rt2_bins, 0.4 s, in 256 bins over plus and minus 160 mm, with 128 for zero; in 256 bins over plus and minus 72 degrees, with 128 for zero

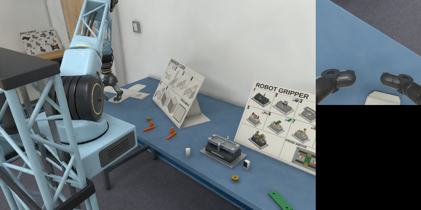R 585 531 72, 0 0 -100, -34 94 0, 38, tips 0 -32 158, 30 122 159, 0 30 160, -30 123 159. Base. Camera -289 -628 717, 67 60 -44, 64 -77 -6

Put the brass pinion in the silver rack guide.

0 130 202 122 128 128 133 191 128 128 128 128 128 127 128 128 128 128 128 128 128 128 128
